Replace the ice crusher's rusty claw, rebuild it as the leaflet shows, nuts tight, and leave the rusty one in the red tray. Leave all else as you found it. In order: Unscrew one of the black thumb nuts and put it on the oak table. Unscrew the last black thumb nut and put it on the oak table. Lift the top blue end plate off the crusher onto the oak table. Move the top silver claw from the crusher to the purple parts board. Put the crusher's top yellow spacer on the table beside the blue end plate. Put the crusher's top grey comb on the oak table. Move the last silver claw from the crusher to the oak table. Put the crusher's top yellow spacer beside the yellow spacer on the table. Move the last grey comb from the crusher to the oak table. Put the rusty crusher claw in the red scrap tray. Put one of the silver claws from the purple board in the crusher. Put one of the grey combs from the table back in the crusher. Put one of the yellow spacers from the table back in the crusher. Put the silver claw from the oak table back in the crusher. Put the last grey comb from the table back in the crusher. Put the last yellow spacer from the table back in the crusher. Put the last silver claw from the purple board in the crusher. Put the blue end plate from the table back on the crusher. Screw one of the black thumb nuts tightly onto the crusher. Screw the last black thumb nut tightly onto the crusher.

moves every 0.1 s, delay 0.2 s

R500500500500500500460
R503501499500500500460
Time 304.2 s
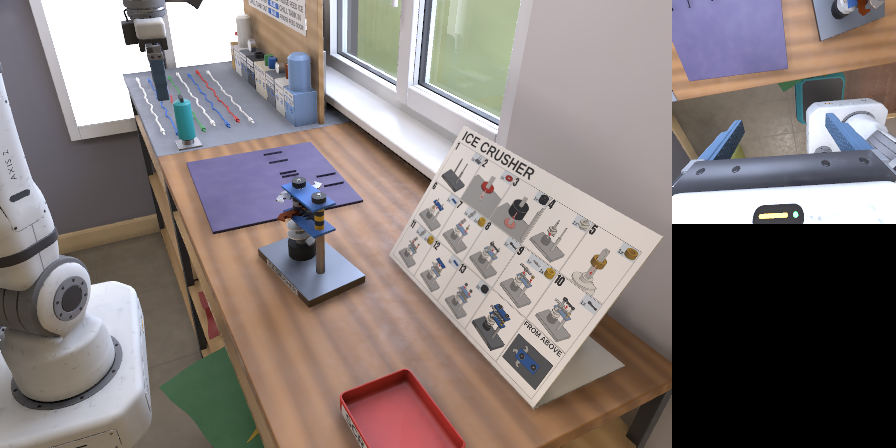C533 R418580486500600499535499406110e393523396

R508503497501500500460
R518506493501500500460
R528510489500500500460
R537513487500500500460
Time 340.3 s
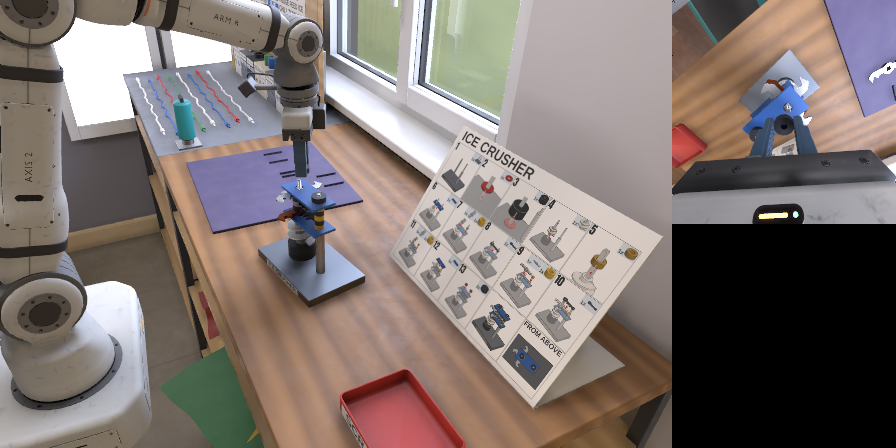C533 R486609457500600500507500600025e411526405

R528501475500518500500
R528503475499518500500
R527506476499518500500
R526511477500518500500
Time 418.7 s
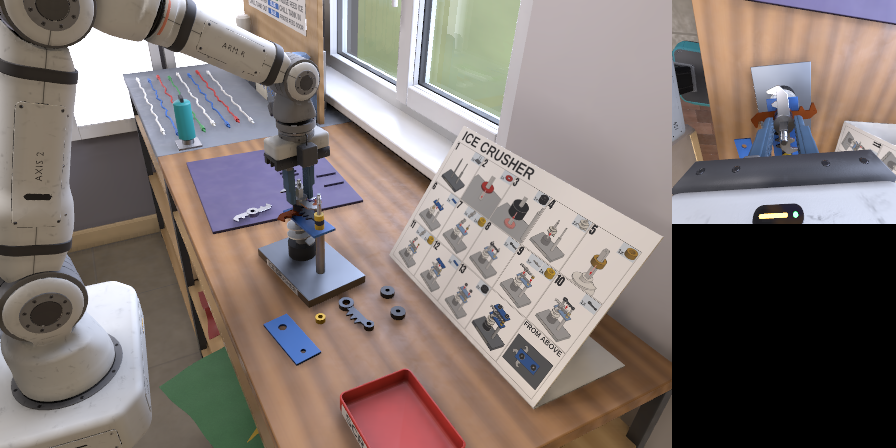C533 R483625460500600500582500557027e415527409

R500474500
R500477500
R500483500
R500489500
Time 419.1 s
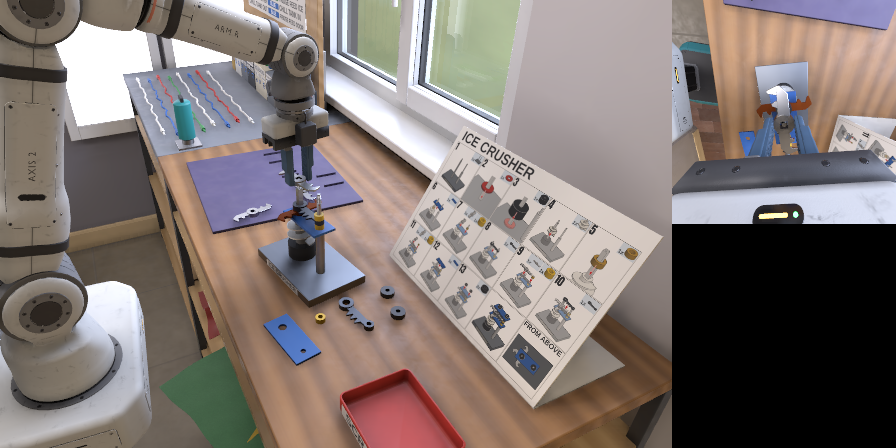C533 R483614460500600500582500557027e412526407

R500495500
hold
hold
R505500503
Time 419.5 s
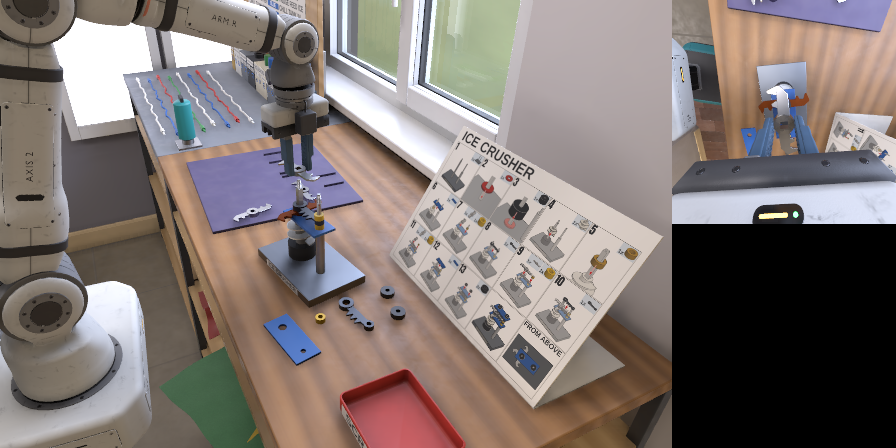C533 R483610460500600500582500557027e411526406

R512500509
R522500517
R531501523
R537507527
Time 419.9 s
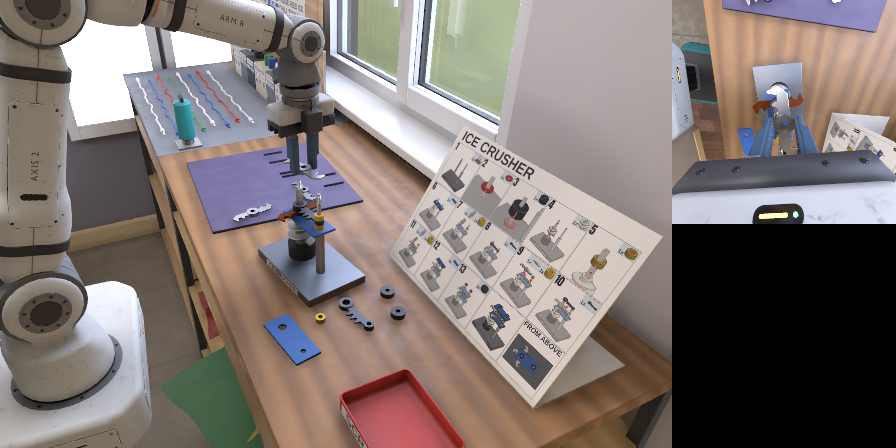C533 R486611463500600500582501557027e413526408

R539515528
R536525527
R530535523
R522543517
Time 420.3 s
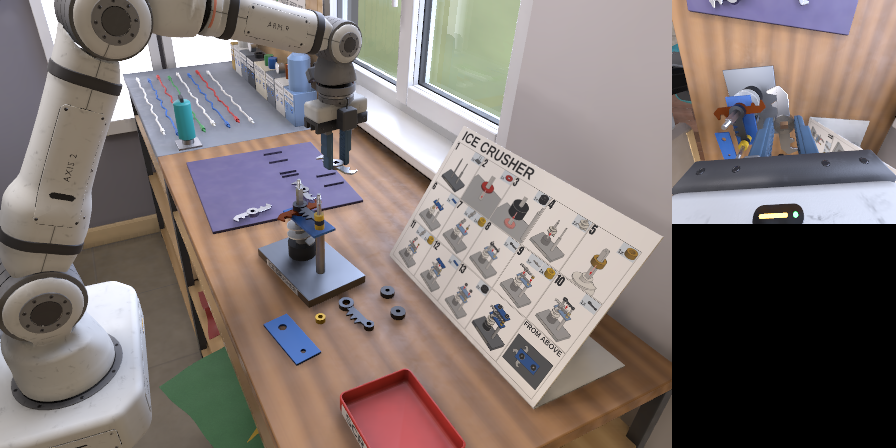C533 R502615474499600499582501557027e427533418

R516548511
R511550508
R508551506
R506550505
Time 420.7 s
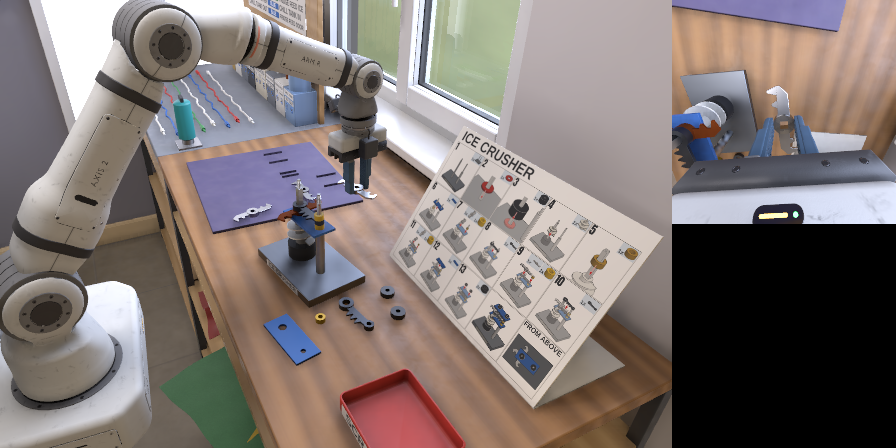C533 R511635481499600499582501557027e440543427

R505546504
R503536502
R501525501
R500515500
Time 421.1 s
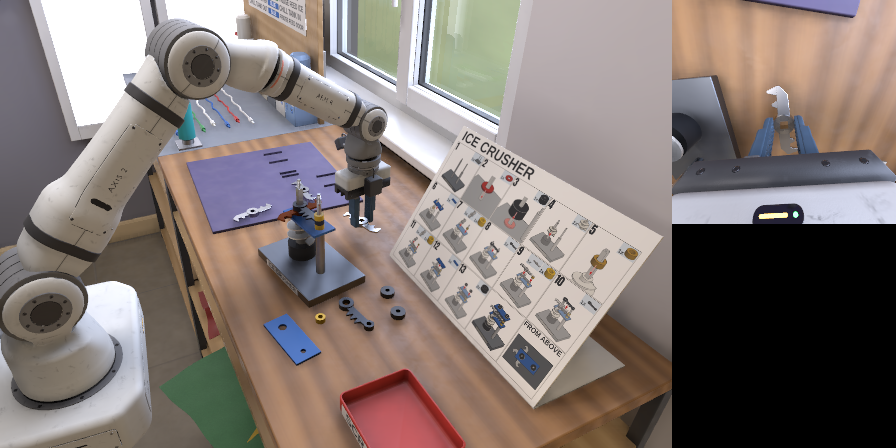C533 R514656483499600500582501557027e447551433

R499509500
R499504499
hold
R500500500
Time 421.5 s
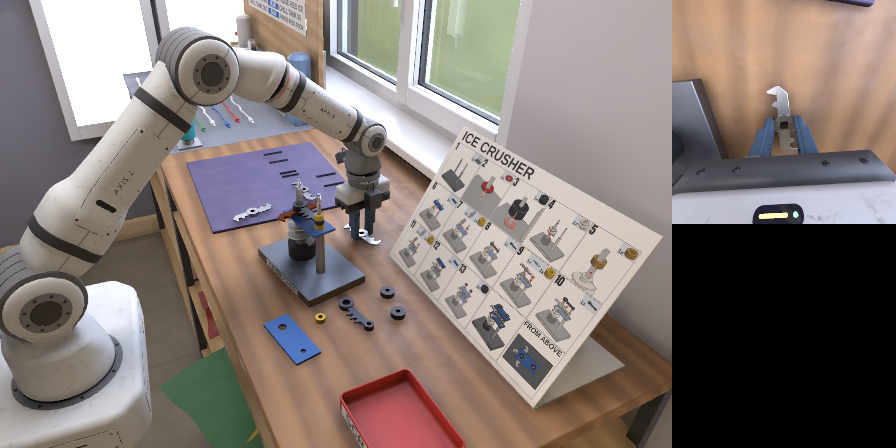C533 R514662483500600500582500557027e450554435

hold
R500500500500499500515
R500500500500499500513
hold
hold
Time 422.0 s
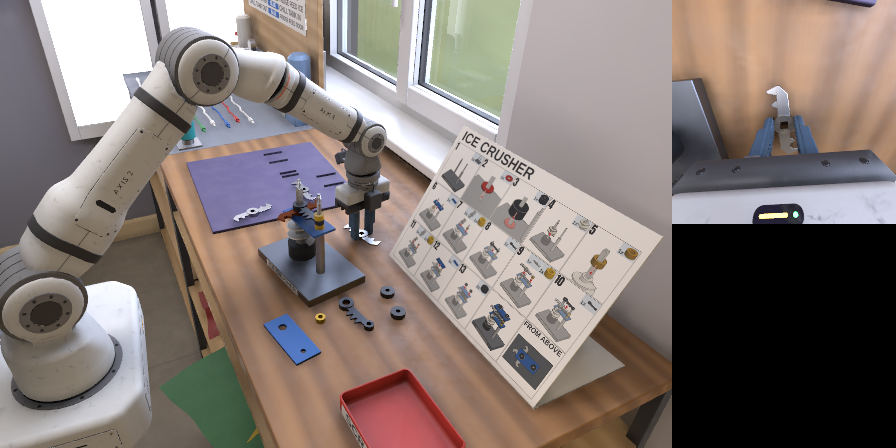C533 R514662483500600500582500557027e450554435

hold
hold
R500498500
R500493500
R500486499500500500493
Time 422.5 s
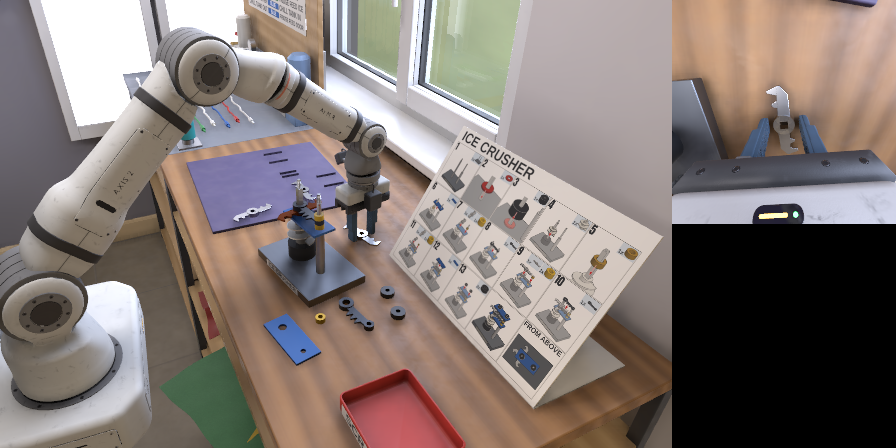C533 R514662483500600500582500557040e450554435

R498473497
R497462496
R496454494
R495451492
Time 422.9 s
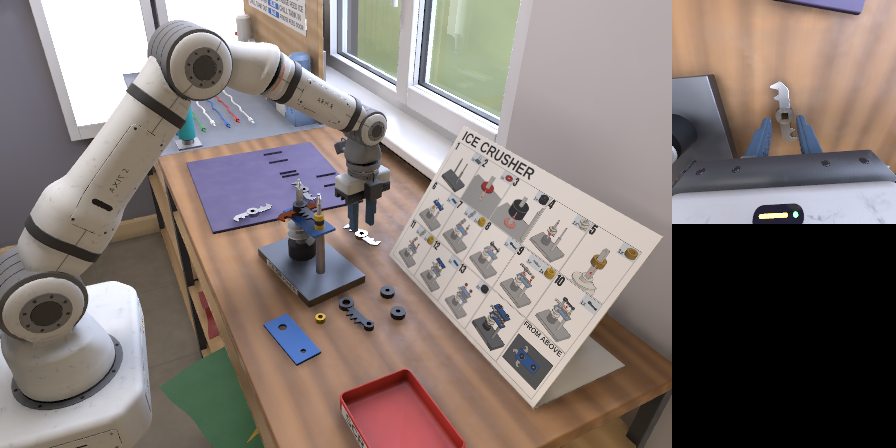C533 R514653482500600500582500557033e448551433

R495448491
R494448490
R492451486
R488454480
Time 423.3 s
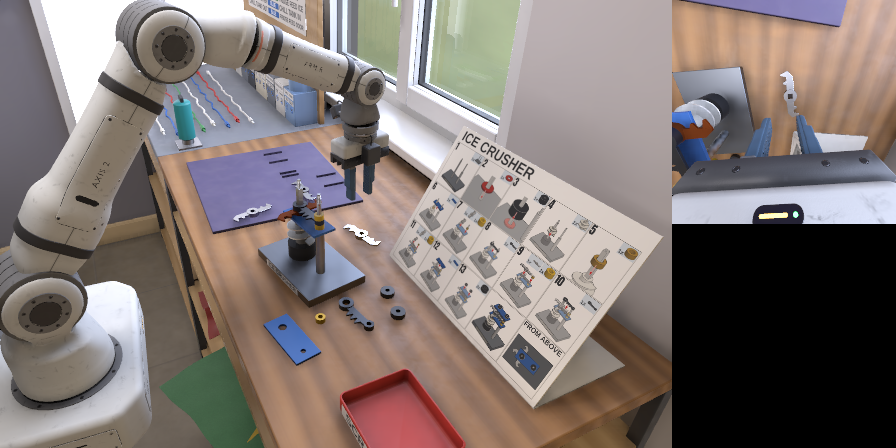C533 R512632479500600500582500557033e441543427

R484461472500501500500
R480469465
R476480460
R475489457
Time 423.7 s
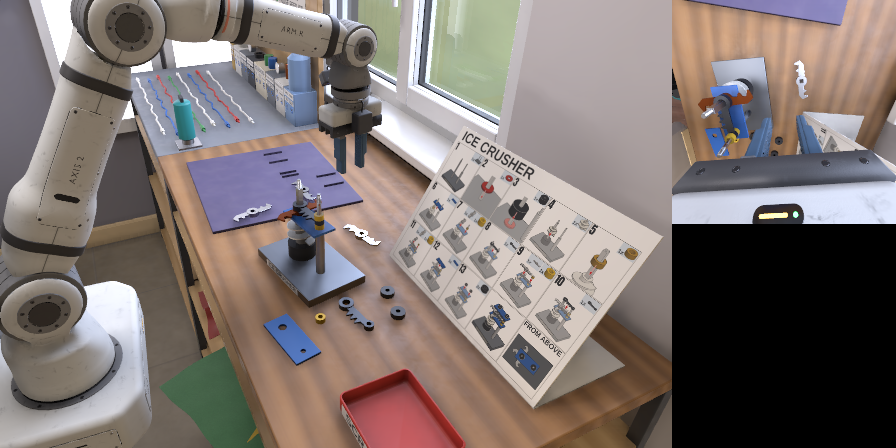C533 R506613469500600500582500557033e431535419

R476496459
R479500464
R485505475
R492507487
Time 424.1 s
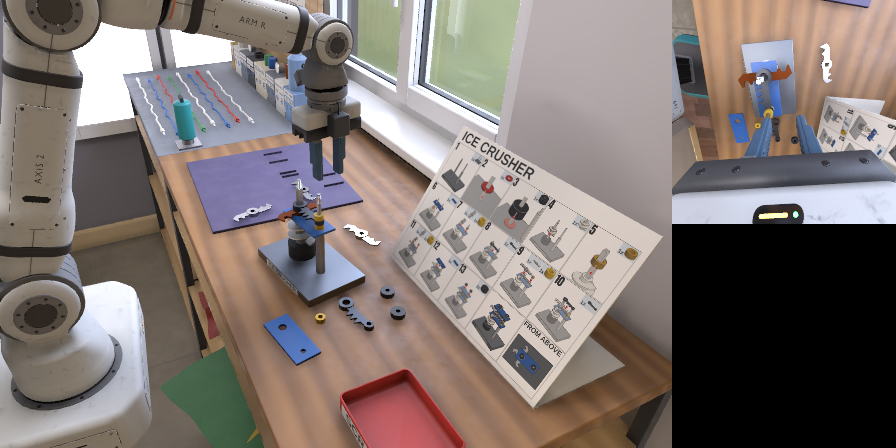C533 R495609451500600501582500557033e418527407

R498506495
hold
hold
hold
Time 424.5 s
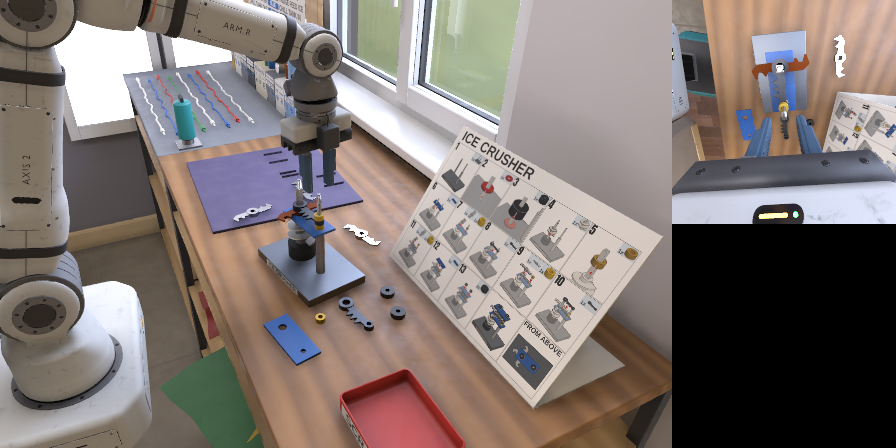C533 R492611446500600500582500557033e413526403

R500504500
R500510500
R500519501
R500524501
R500525500
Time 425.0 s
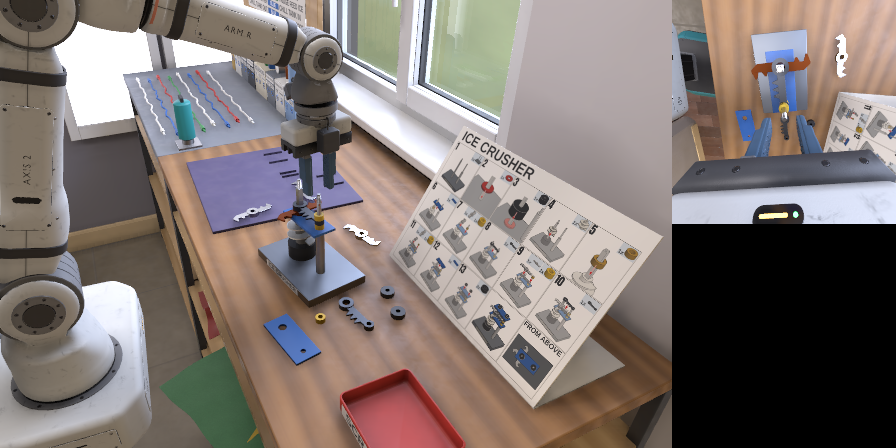C533 R492613446500600500582500557033e414526403

R500522500
R500517500
R500511500
R500505499
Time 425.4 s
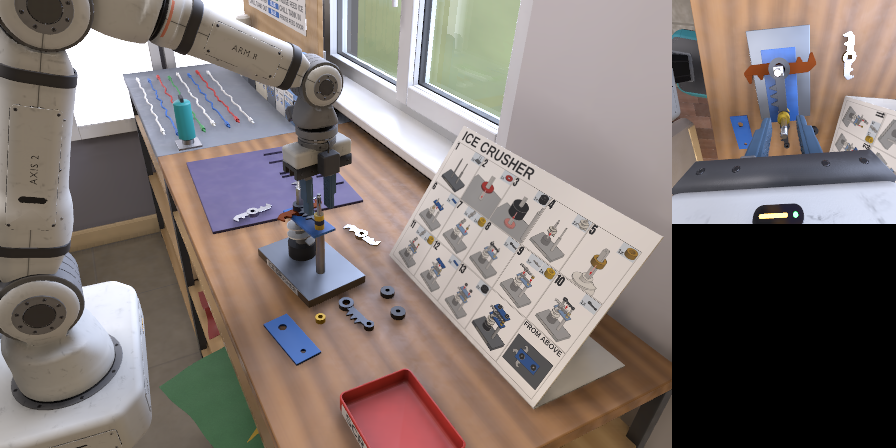C533 R492623446500600500582500557033e417527405

hold
hold
R500500500500500500467
hold
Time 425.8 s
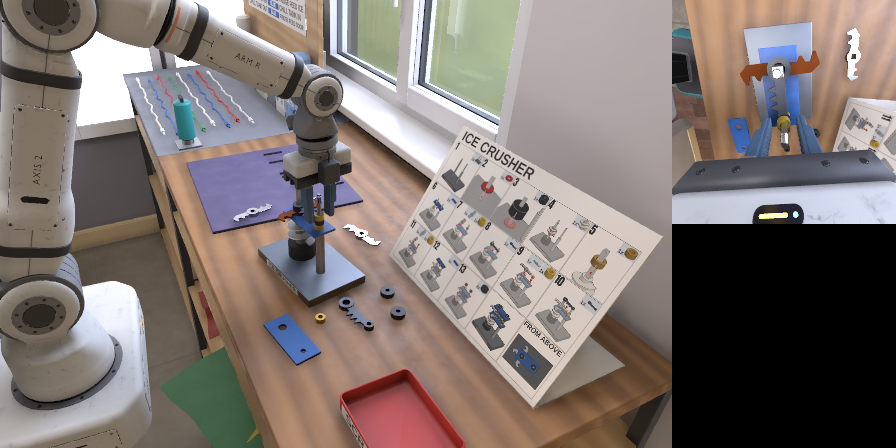C533 R492626446500600500582500557033e418527406

hold
hold
hold
hold
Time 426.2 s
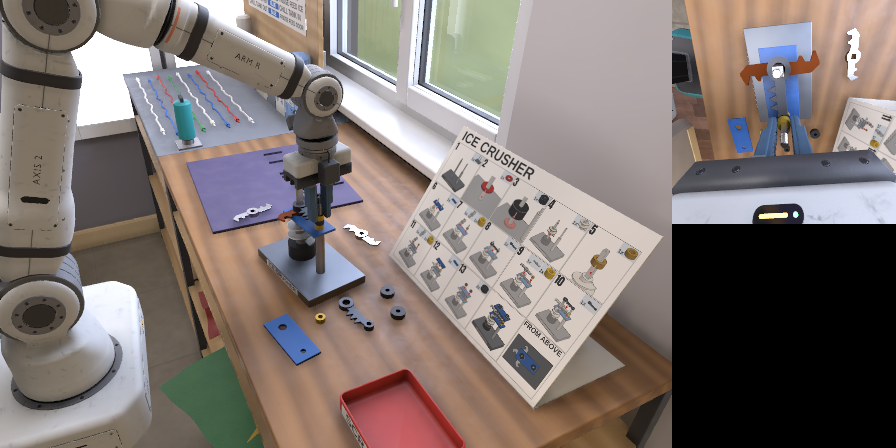C533 R492627446500600500582500557017e418527406

R500499500
R500495500
R500490500
R499483500
R499478500
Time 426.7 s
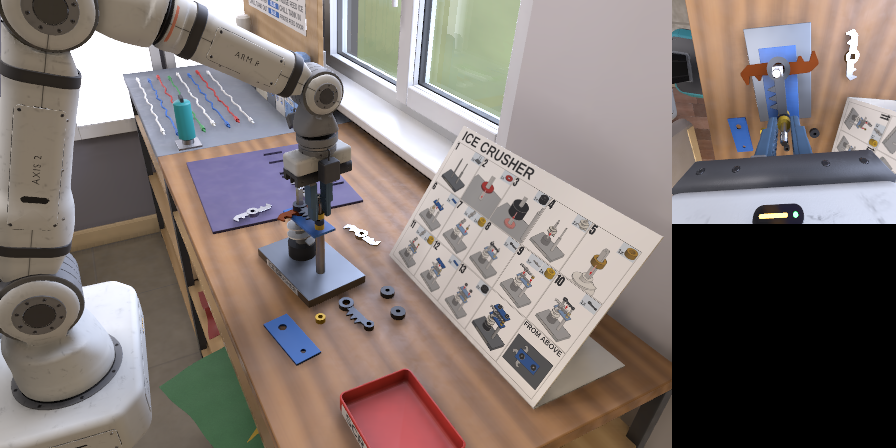C533 R493625446500600500582500557017e418527405

R500475500
R500475500
R500480500
R500487500
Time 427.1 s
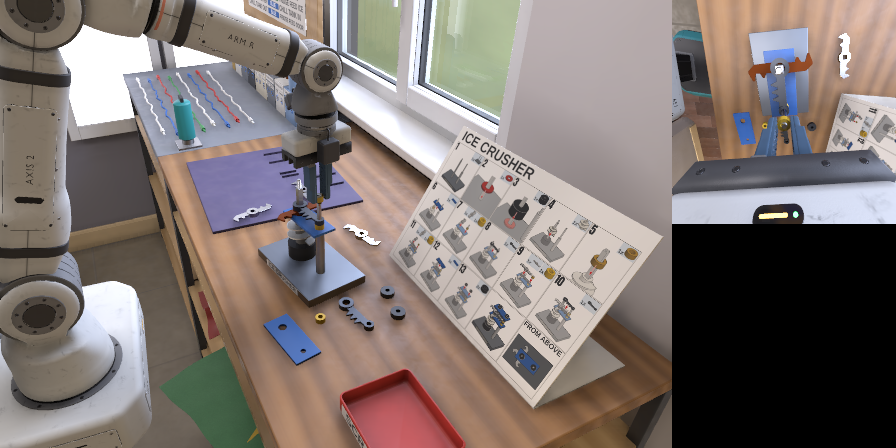C533 R492616446500600500582500557017e415526404

R500493500
hold
hold
hold
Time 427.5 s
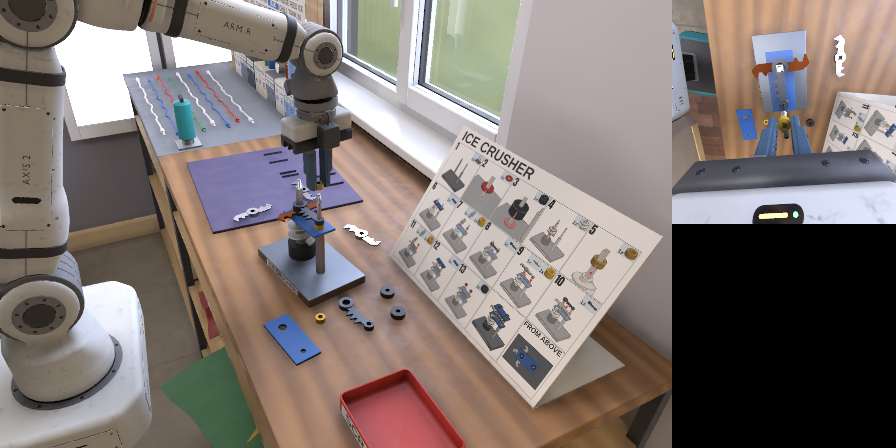C533 R492611446500600500582500557017e413526403

R501500494
R502500486
R504500473
R505502463
R507508456
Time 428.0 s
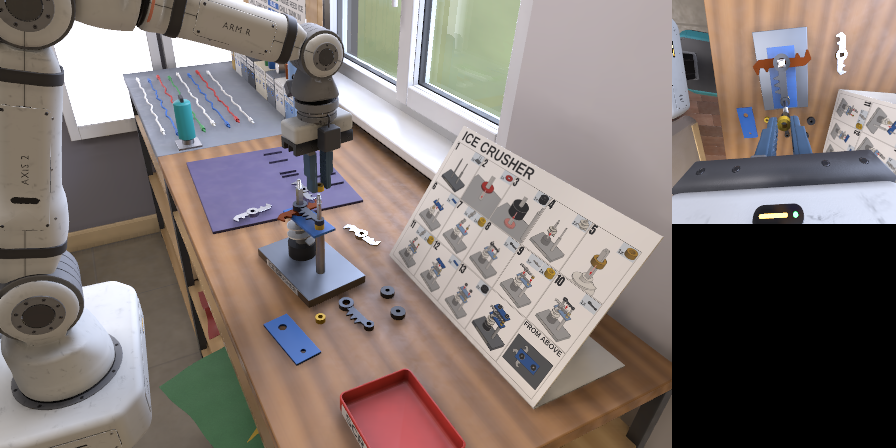C533 R493611443500600500582500557017e413525402

R507516454
R507527458
R506536465
R504544474
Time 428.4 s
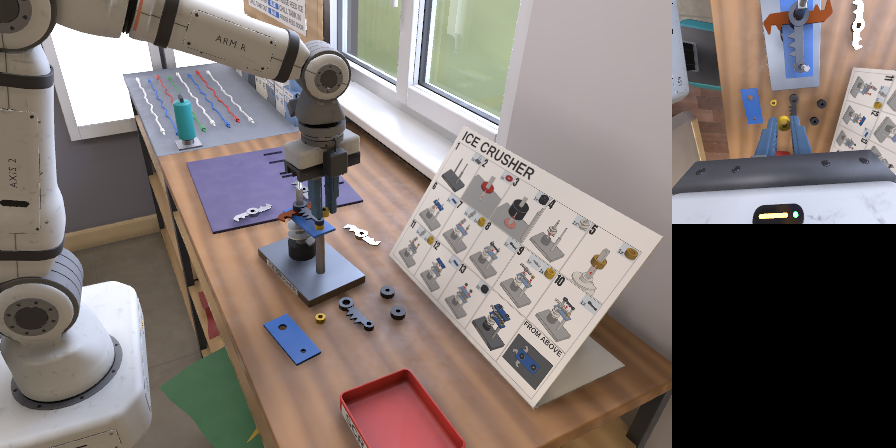C533 R495614425499600501582500557017e411525398

R503548482
R502550488499500499500
R502551491
R501549493
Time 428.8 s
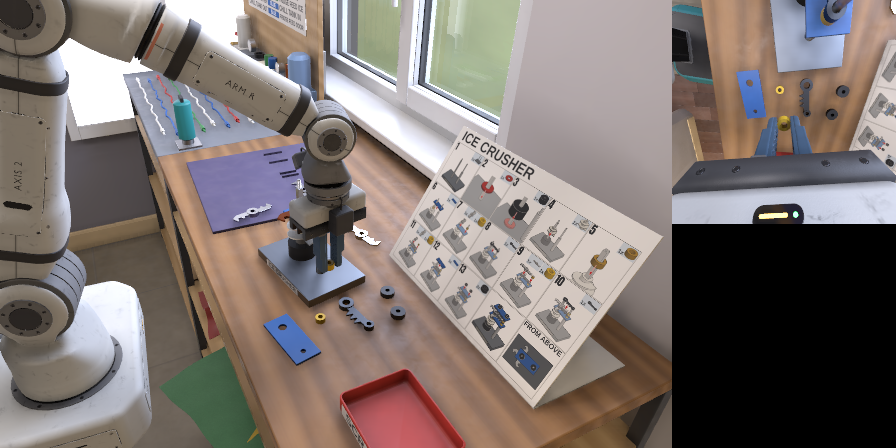C533 R497633413499600501582500557017e418526397

R501545494
R500535497
R500525499
R500515500
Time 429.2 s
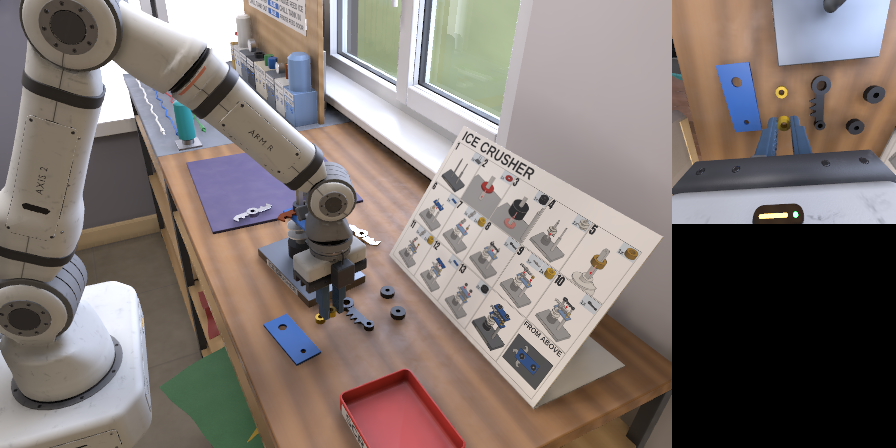C533 R498654409500600500582500557017e431531398

R500509500
R500504500
hold
hold
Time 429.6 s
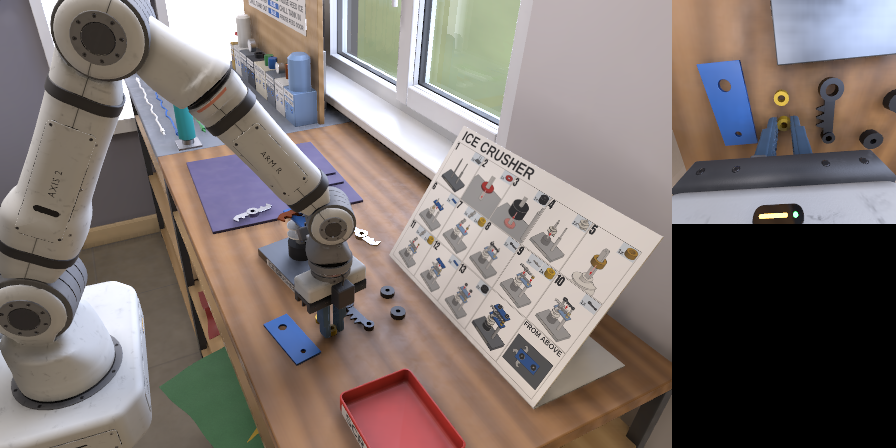C533 R498662409500600500582500557017e436533399

hold
R500500500500500500514
hold
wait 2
R500498500
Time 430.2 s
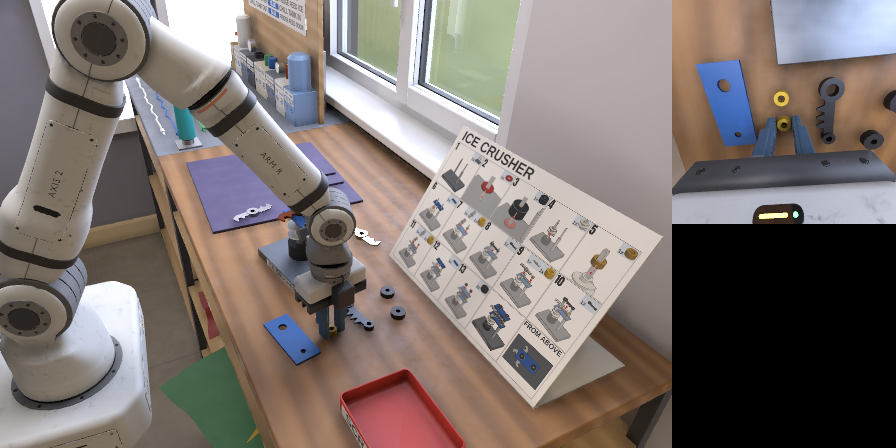C533 R498662409500600500582500557026e436533399

R499493500
R499486501500500500507
R499475504
R498464508
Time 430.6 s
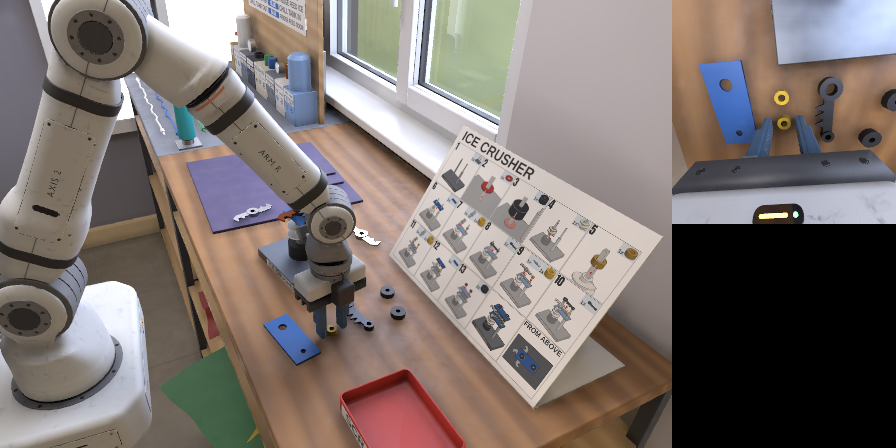C533 R498660409500600500582500557035e435533399

R496456512
R495453514
R496452515
R495452516
